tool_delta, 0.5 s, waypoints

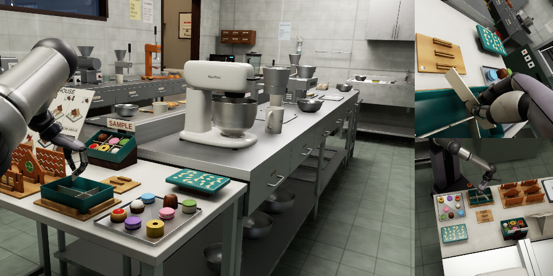R -360 354 966, 3 100 1, 99 -3 14, 0, tips 13 36 105, 17 46 105, 3 45 105, -11 44 102. Base. Camera 441, 1 25 97, 100 -4 0

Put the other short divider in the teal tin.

R484476512499500519500t501514494i500491496m501496499r500499500 B500500500
